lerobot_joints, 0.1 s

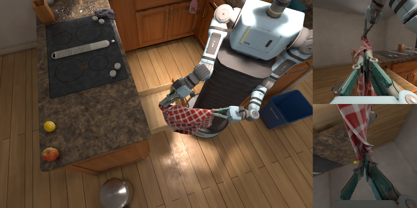R joints 43 -5 101 -34 -98 46, 563 -298 1205, 61 -48 -63, 77 55 33, 3. L joints 7 -8 83 91 -63 86, 443 -44 1090, 44 -89 14, -90 -44 0, 3. Torso joints 503. Camera 923 -159 1970, -39 -20 -90, -45 89 0
{"right_j1.pos": 42.8, "right_j2.pos": -5.1, "right_j3.pos": 101.0, "right_j4.pos": -34.0, "right_j5.pos": -98.2, "right_j6.pos": 45.8, "right_grip.pos": 2, "left_j1.pos": 7.0, "left_j2.pos": -8.5, "left_j3.pos": 82.8, "left_j4.pos": 90.7, "left_j5.pos": -62.9, "left_j6.pos": 85.7, "left_grip.pos": 3, "t1.pos": 502.6}

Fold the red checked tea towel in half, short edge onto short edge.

{"right_j1.pos": 40.2, "right_j2.pos": -1.3, "right_j3.pos": 107.2, "right_j4.pos": -25.8, "right_j5.pos": -100.6, "right_j6.pos": 53.5, "right_grip.pos": 5, "left_j1.pos": 7.9, "left_j2.pos": -7.3, "left_j3.pos": 85.2, "left_j4.pos": 89.6, "left_j5.pos": -63.3, "left_j6.pos": 89.6, "left_grip.pos": 0, "t1.pos": 502.7}
